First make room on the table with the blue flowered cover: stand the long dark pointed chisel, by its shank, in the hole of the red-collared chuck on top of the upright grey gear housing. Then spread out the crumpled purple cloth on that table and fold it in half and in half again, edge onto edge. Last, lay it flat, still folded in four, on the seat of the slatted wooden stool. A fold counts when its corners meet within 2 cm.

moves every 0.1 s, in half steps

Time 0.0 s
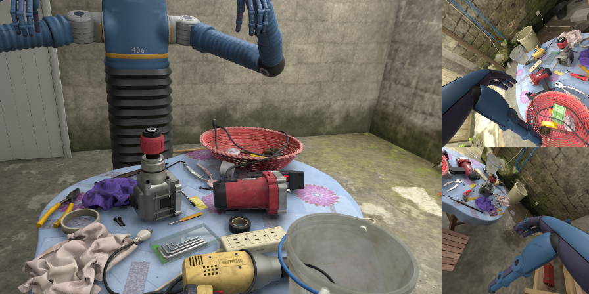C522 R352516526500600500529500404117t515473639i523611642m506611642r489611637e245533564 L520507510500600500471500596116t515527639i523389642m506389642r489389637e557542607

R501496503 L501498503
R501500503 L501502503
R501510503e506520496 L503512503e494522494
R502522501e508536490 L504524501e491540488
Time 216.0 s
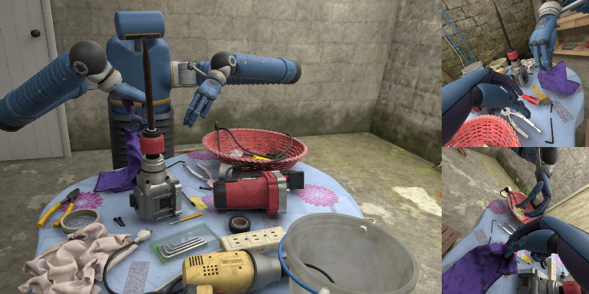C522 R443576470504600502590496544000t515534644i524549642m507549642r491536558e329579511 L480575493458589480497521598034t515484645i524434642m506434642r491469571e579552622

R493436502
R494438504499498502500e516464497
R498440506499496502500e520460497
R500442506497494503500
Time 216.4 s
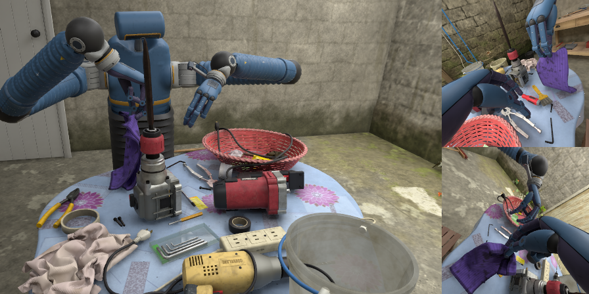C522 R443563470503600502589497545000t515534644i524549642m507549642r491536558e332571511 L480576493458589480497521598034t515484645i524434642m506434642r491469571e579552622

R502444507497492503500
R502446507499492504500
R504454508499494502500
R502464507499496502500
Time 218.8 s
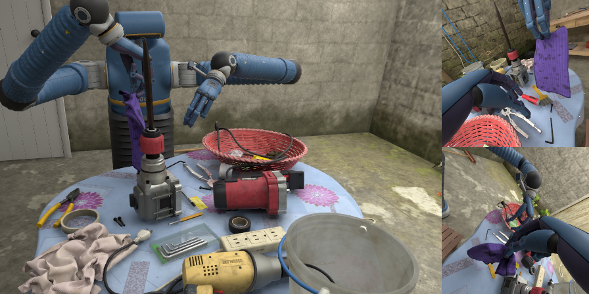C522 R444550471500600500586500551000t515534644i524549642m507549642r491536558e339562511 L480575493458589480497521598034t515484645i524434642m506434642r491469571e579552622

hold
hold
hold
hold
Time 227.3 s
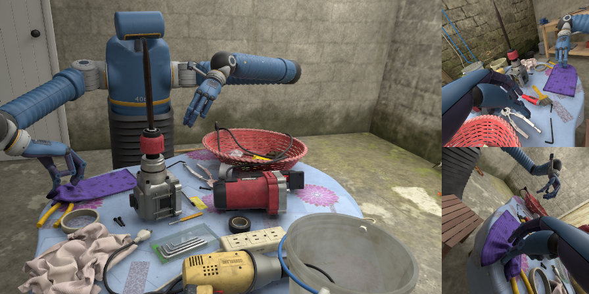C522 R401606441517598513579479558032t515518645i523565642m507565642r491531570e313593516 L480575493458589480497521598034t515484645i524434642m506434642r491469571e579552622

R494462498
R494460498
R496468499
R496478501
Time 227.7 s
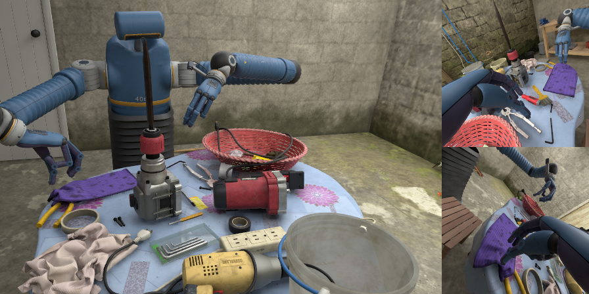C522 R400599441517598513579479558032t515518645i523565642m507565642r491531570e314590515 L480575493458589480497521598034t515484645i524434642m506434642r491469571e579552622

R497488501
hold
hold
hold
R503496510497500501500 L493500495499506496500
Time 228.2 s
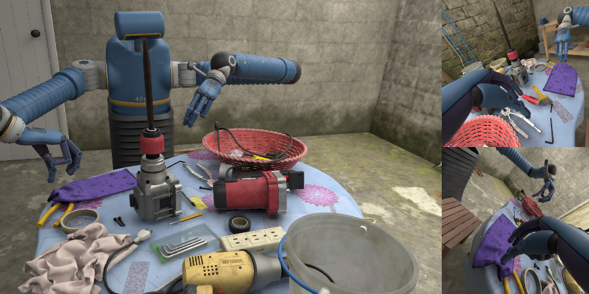C522 R400598440517598513579479558032t515518645i523565642m507565642r491531570e314589515 L480575493458589480497521598034t515484645i524434642m506434642r491469571e579552622

R507494522493500502500 L483504488501514492500t500496500i500502499m500502499r500500499
R511492534488500504500 L471512475500526487500t500499500i500501500m500501500r500500499
R515490546485500507500e476502506 L460518464500534483500t500498500i500501500m500501500
R517488553484500509500 L454522458501540479500t500493500i499504499m500504499r500499498
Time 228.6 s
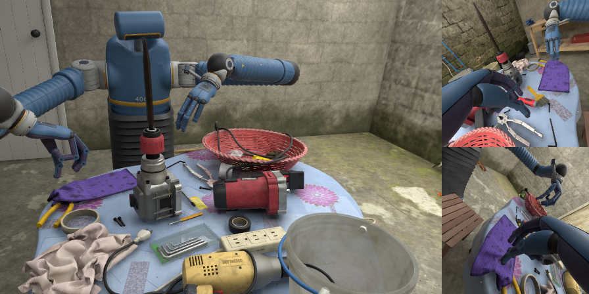C522 R402597446513599505579487559032t515518645i523565642m507565642r491531570e309590517 L474579488463592487516520597031t515482645i524435642m506435642r491469570e574552613

R520486556482498508500 L452520457500542477500t500499500i500500501m500501500r500500501
R520490556481498510500 L452524457500544477500t500502500i500499501m500499501
R522488557481500510500 L450524456499542478500m500498501e440512414
R528490557485500507500 L448526456499540478500e436510417
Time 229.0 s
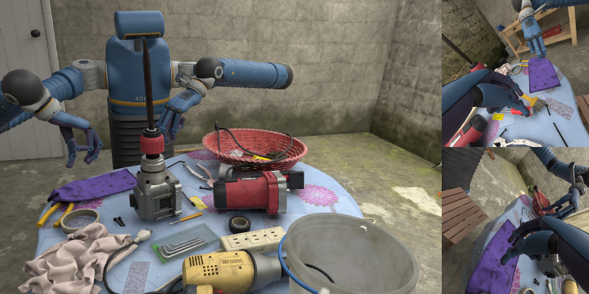C522 R406595457505599491579502561032t515518645i523565642m507565642r491531570e304590518 L465585479477597498549514586030t515481645i523436642m506436642r491469571e563553597

R538498559487500506500 L445528457499538478500e433514420
R555508558492500504500 L442536455500534483500e429520421
R568514559496500501500 L440542455499528485500e424522422
R574522559 L440548455500524487500e427526431
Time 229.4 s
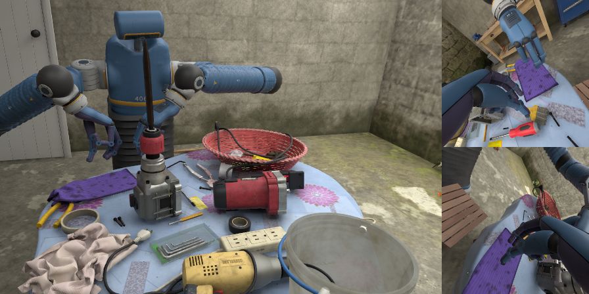C522 R417597469502599484579509560032t515518645i523565642m507565642r491531570e305592518 L453593469491600502570505571030t515481645i523436642m506436642r491469571e549555581

R572522554 L443542458500522489500
R557514542500498500500 L456528469499516491500
R538506529e525506494 L470518483498510493500
R520500516500500500500 L486506493
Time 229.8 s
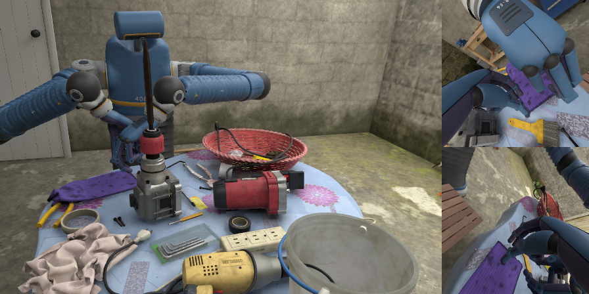C522 R429601477502599484579509561032t515518645i523565642m507565642r491531570e312594517 L444601462497600504578500562030t515481645i523436642m506436642r491469571e537558571

hold
hold
hold
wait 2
L503496503
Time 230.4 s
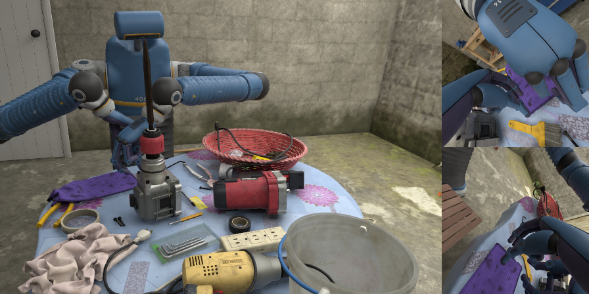C522 R430602478502599484579509561032t515518645i523565642m507565642r491531570e312594517 L443602461498600503579500561030t515481645i523436642m506436642r491469571e537559570

L505494504
R504496501
hold
hold
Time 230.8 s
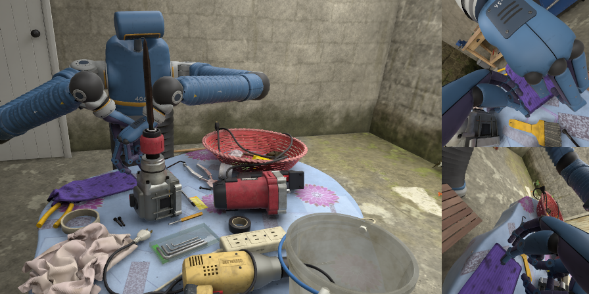C522 R430602478502599484579509561032t515518645i523565642m507565642r491531570e312594516 L443601462498600503579500561030t515481645i523436642m506436642r491469571e537559571

hold
R499502502 L501502503
R499508502 L502508501500502500500
R499518502 L500518500
R499524502 L497524501
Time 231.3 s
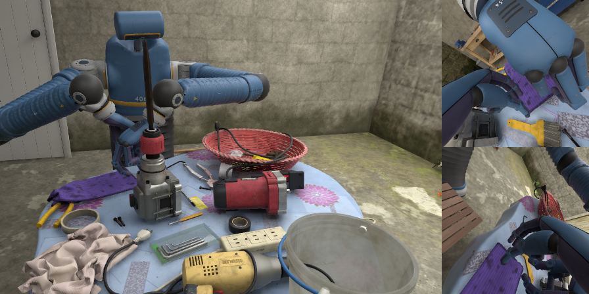C522 R430604478502599484579509561032t515518645i523565642m507565642r491531570e311595517 L444604461498600503580500561030t515481645i523436642m506436642r491469571e537560570

R499526504 L497530501e494518494
R499526504 L500528500
R501520503 L499518502
R501510503 L499512502
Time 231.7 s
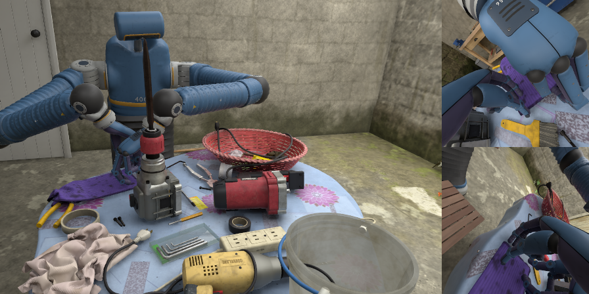C522 R430610478502599484579509561032t515518645i523565642m507565642r491531570e310599518 L443610461498600503580500561030t515481645i523436642m506436642r491469571e537563570

R501502503
hold
hold
hold
R501500503 L501500503
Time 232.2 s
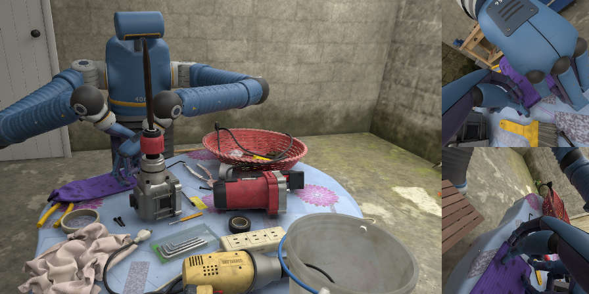C522 R430611478502599484579509561032t515518645i523565642m507565642r491531570e310599518 L443611461498600503580500561030t515481645i523436642m506436642r491469571e537563570

L501502503
R499500502t500505500i500498499m500498499r500501499
Rt501508500i500496499m500497499r500500496
Rm500497499r500500496
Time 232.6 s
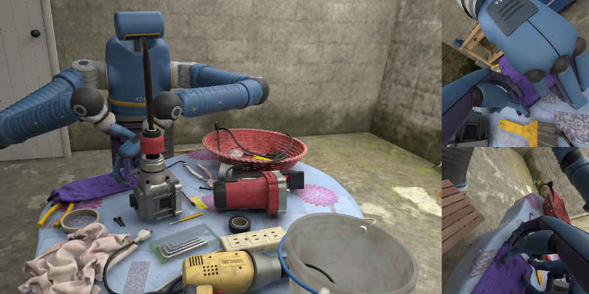C522 R430612478502599484579509561027t515521645i523562641m507563641r491532569e310600518 L443612461498600503580500561030t515481645i523436642m506436642r491469571e537564570

Rm500497500r500500496
Ri500498500r500501496
Rt500503500m500498500 Lt500499500i500502500m500502500
R502498501t500510500i499495499m500495499r500502498 L501498503t500496500i500505500m500505500
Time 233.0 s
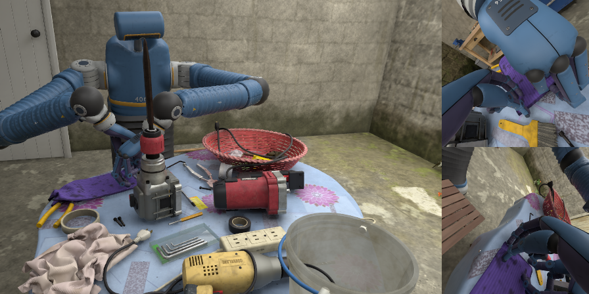C522 R430612478502599484579509561021t515524644i523560641m506560641r491532563e310600518 L443612461498600503580500561030t515481645i523436642m506436642r491469571e537564570

R502500501t501518500i499492498m499492498r500502498 L501500503i500505500m500505500
Rt501520499i499491498m499491498r500501497 L501500503t500496500i500506500m500505500
R501502503t502517498i499492498m500493498r500501497 L501502503t500496500i500505500m500505500
Rt502515498i499493499m500494499r500501497 Lt500496500i500505500m500505500
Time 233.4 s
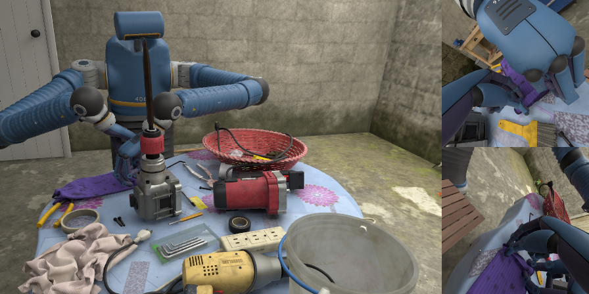C522 R430611478502599483579509561001t514536644i523552640m506552639r491534560e310600518 L443612461498600503580500561019t515477645i523443642m506442642r491469571e537564570

Rt502515498i499492499m500494499 Lt500496499i500505499m500505500
Rt502517498i499492498m500493498r500501499 Lt500496499i500505500m500505500
Ri499492498m500493498 Lt500496499i500505500m500504500
Rt502518498 Lt500495499i500504500m500504500
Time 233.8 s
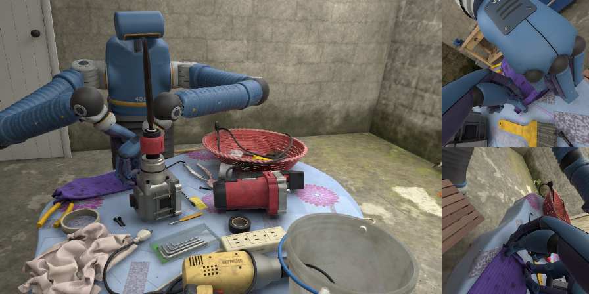C522 R430612478502599483579509561000t514535644i523550641m506549640r491535558e310600518 L443612461498600503580500561007t515471644i524449642m506449642r491469571e537564570

Ri499492498 L501502503t500495499i500505500m500504500
Rt502519497i499492497m499493497 Lt499500500i500501500m500505500
Lt500495500i499503499m500502499r500500499
Ri498492497 Lt500486499i498506497m500505497r500499497
Rt502520497i498492497m500493497 L503502503t501477498i498509496m499508496r500500496
Lt501476497i498510495m499509495r500500496
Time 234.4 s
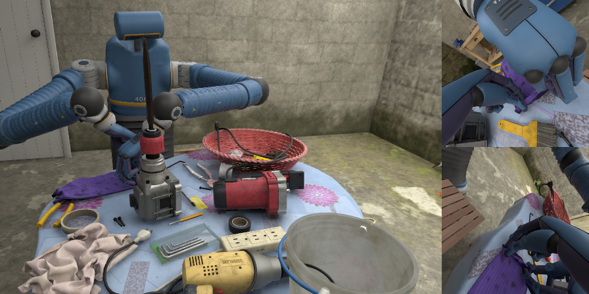C522 R430612478502599484579509561000t514535644i523549641m506548640r491536558e310600518 L443612461498600503580500561003t515469644i524451642m506450642r491468568e537564570

Ri498491497m500493498 Lr500499496
Rm500492498 Li497509496r500499496
Rt502521497m500492497 Lr500499497
Lr500499497
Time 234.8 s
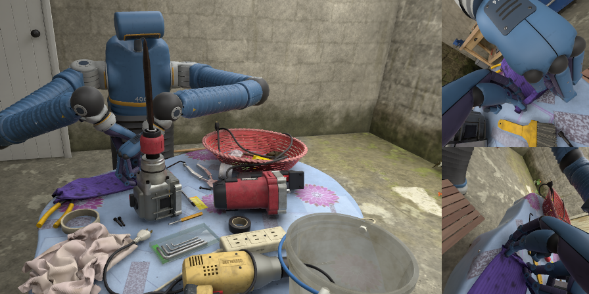C522 R430612478502599484579509561000t514535643i524548641m506547641r491536558e310600518 L443612461498600503580500561002t515468644i523451642m506451641r491467563e537564570

Rt502522497 Lr500499497
Lr500499497
Lr500499497
Lr500498498
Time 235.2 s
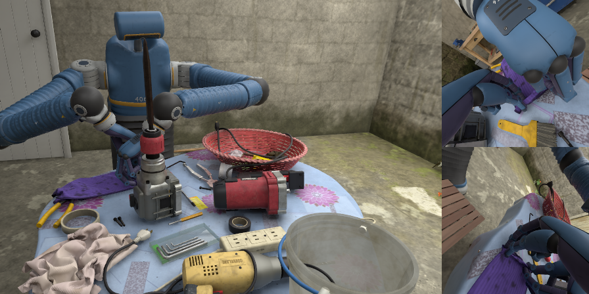C522 R430612478502599484579508561000t514535643i524548641m506547641r491536558e310600518 L443612461498600503580500561002t514468644i523451642m506451641r491466559e537564570

L502500501
R499498502i498491496 L502496501
R501492503 L502490501
R501480503 L504478501
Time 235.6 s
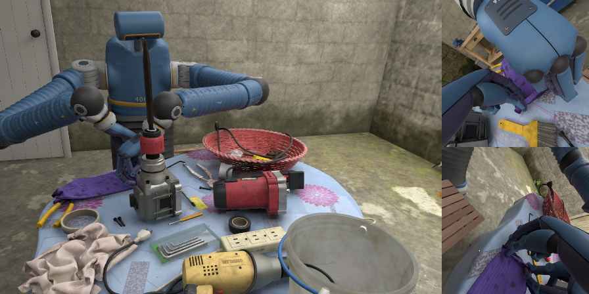C522 R430611478502599484579509561000t514535643i524548641m506547641r491536558e310600518 L443611461498600503580500561002t514468644i523451642m506451641r491464558e537564570

R503466503 L505464504
R504456506m499492497 L506454506
R509454510 L509452510e499482502
R514454514 L514452514
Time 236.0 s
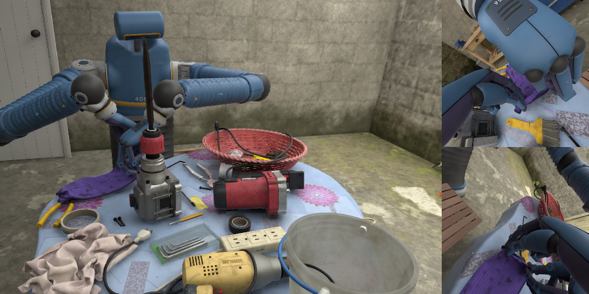C522 R431603479502599484579509561000t514535643i524547641m506547641r491536558e312596517 L444604462498600503580500561002t514468644i523451642m506451641r491464558e538560571

R518452515m500492496 L518450515
R520454516 L520454516
R522454516 L522456516
R521458518 L523460519
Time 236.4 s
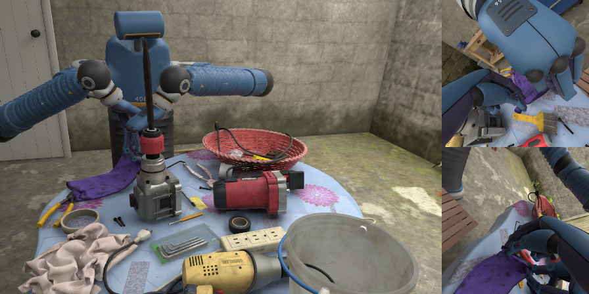C522 R436593482502599484579509561000t514535643i524547641m506547641r491536558e317591515 L449593465498600503580500561002t514468644i523451642m506451641r491464558e541556574

R521462518 L521462518e511488510
R517472517e519486494 L516470514
R513480511 L513478511
R506486506 L506488506
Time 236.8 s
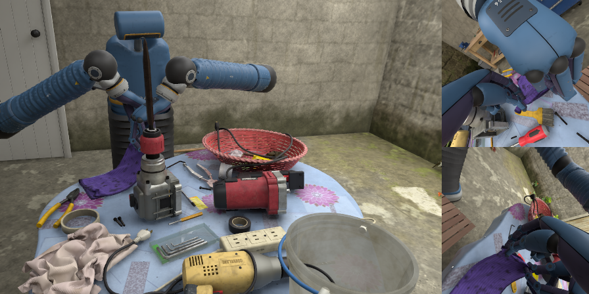C522 R439588485502599483579509561000t514535643i524547641m506547641r491536558e320588514 L452588468498600503580500561002t514468644i523451642m506451641r491464558e544552577

hold
L499498502
hold
hold
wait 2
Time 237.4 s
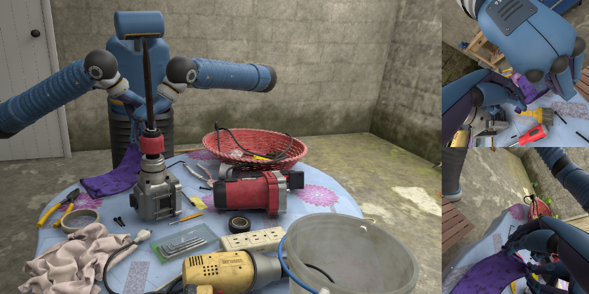C522 R439588485502599484579509561000t514535643i524547641m506547641r491536558e320587514 L452588468498600503580500561002t514468644i523451642m506451641r491464558e544552577

R497498501 L497498501
hold
hold
hold
hold
hold
hold
hold
hold
hold
hold
hold
hold
hold
L499496502
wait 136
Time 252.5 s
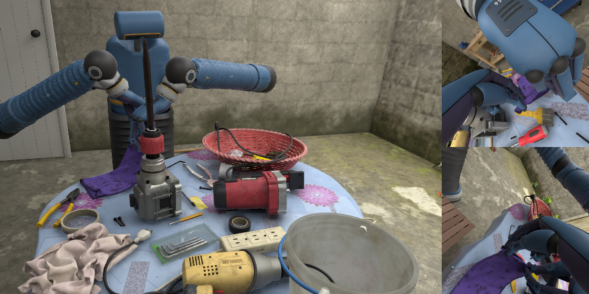C522 R439588485502599484579509561000t514535643i524547641m506547641r491536558e320588514 L452588468498600503580500561002t514468644i523451642m506451641r491464558e544553577

R504496506 L504496506
R509496512 L509496510
R515496516 L516496514
R518496515 L518496515
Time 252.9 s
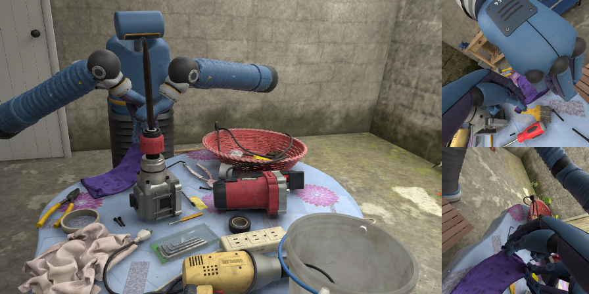C522 R441588487502599484579509561000t514535643i524547641m506547641r491536558e321588513 L454588469498600503580500561002t514468644i523451642m506451641r491464558e546553578

R510496508 L510496508
R494496498 L494496498
R474496484 L474496484
R459496472 L459494472e457498465
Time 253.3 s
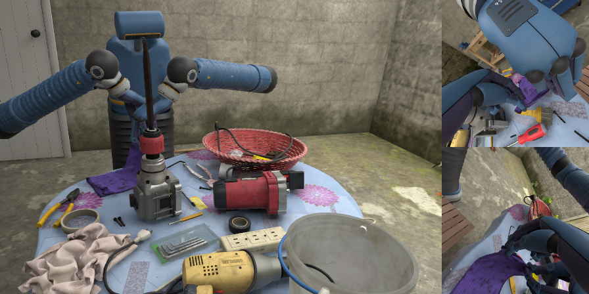C522 R440588486502599483579509561000t514535643i524547641m506547641r491536558e321588514 L453588469498600503580500561002t514468644i523451642m506451641r491464558e545553577

R453498466 L451498465
R451502465 L451502465
R451510465 L451512465
R453518466e469510508 L453516466
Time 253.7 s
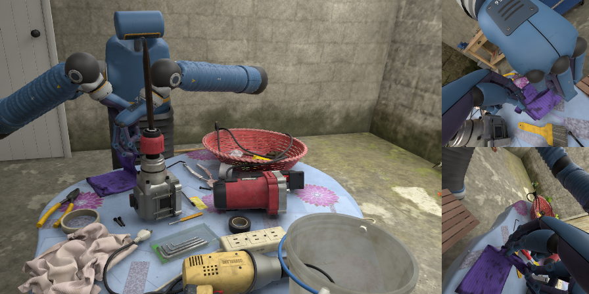C522 R428590477502599484579508561000t514535643i524547641m506547641r491536558e314589515 L441590460498600503580500561002t514468644i523451642m506451641r491464558e535553570

R458522470e472510507 L458522470
R460526475 L462524476e457514472
R466530477 L465530479
R470530478 L470530478
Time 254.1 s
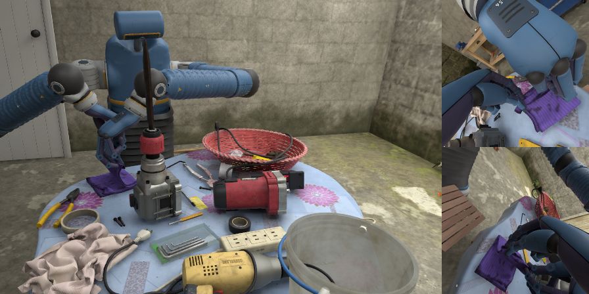C522 R420596471502599484579508561000t514535643i524547641m506547641r491536558e307591517 L433596454498600503580500560002t514468644i523451642m506451641r491464558e526555564

R473534482 L473536482
R476534483 L476534483
R481528487 L481528487
R484524492 L486522491
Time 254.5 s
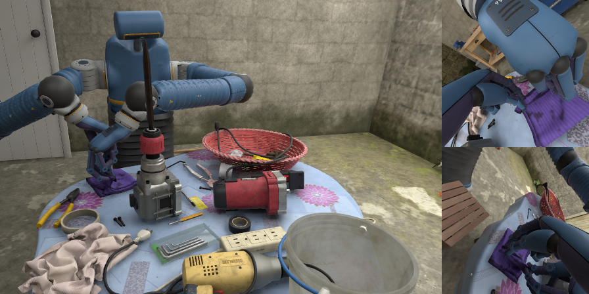C522 R415604467502599484579508561000t514535643i524547641m506547641r491536558e304595519 L428604450498600503580500561002t514468644i523451642m506451641r491464558e520560560

R489518496 L489518496
R494510498 L494512498
R498502499
hold
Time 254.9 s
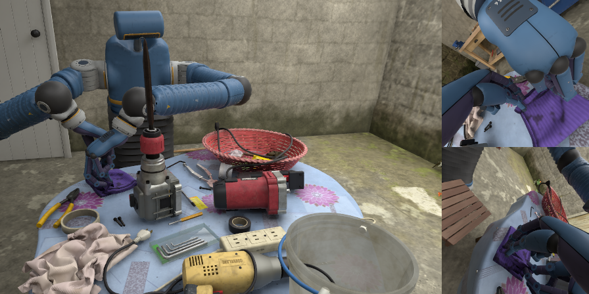C522 R413607466502599484579509561000t514535643i524547641m506547641r491536558e302596520 L426607449498600503580500561002t514468644i523451642m506451641r491464558e519562559

hold
hold
L500496500
hold
R503496503 L501496503
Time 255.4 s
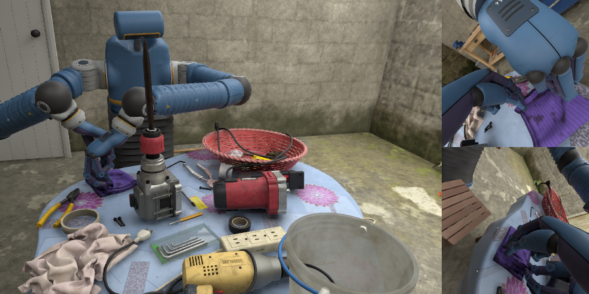C522 R413607466502599484579509561000t514535643i524547641m506547641r491536558e302596520 L426607449498600503580500561002t514468644i523451642m506451641r491464558e518562559

hold
hold
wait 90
R503494503 L501494503
R510488508 L508488507e500498500
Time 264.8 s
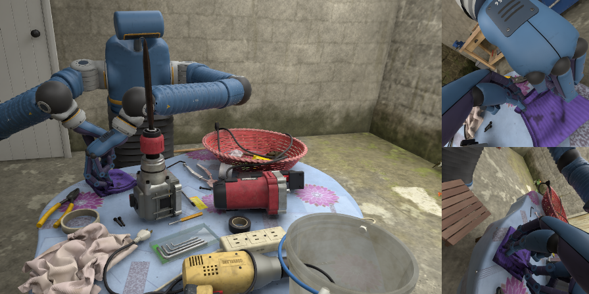C522 R414606466502599484579509561000t514535643i524547641m506547641r491536558e302596520 L426607449498600503580500561002t514468644i523451642m506451641r491464558e519562559

R517480512 L516480514
R528468523 L528468523
R536458530 L536460530
R543456535e530482487 L542456532
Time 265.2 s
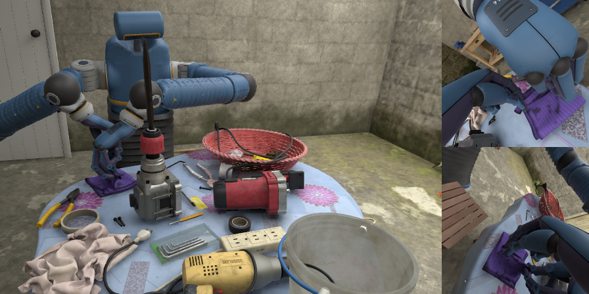C522 R418602469502599484579509561000t514535643i524547641m506547641r491536558e306594518 L431602452498600503580500561002t514468644i523451642m506451641r491464558e525558563

R545458535 L541458534
R545460535 L543460535e534486523
R542462537 L541460534
R537464533 L534464529
